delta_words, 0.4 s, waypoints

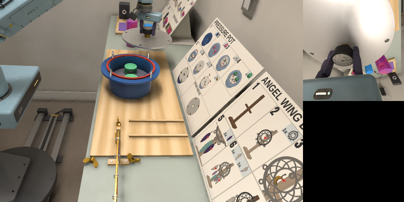R -7 386 1026, -1 100 0, -96 -1 27, 45. Base. Camera 549, 5 60 79, 100 -8 0

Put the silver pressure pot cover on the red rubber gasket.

R left 12 up 39 near 26 cw 3 tipright 1 close 10 B500500500
